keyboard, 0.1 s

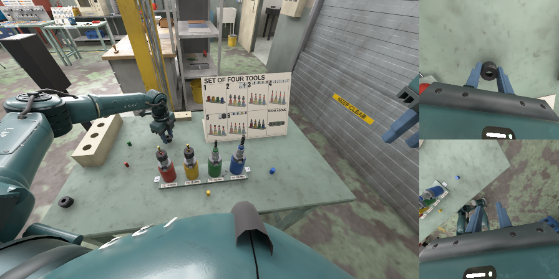R 391 213 209, 0 100 0, 95 -1 -32, 31. L -199 499 492, 0 100 0, 43 0 90, 33. Base. Head 12 46. Camera 1316, 0 72 70, 100 0 0

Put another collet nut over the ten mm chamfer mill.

L> x9 B 8 -16 1.9
